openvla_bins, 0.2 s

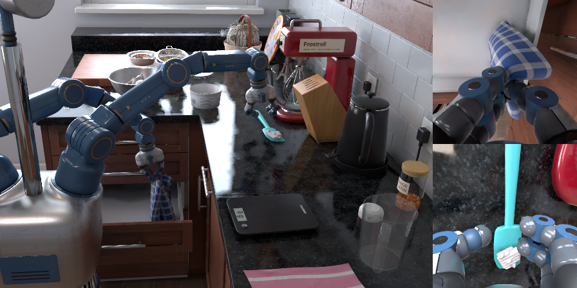R 173 -117 1823, 16 82 55, 97 -24 6, 30, tips 0 -27 108, 15 25 109, -15 26 110. L -247 120 1914, 13 89 44, 96 -22 16, 0, tips 0 10 116, 18 -6 119, -16 -7 119. Camera 1664, 3 -90 -44

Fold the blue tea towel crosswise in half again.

128 128 128 128 128 128 66 128 128 128 128 128 128 128 128 128 106 133 128 130 133 124 0 128 128 128 128 128 128 128 128 128
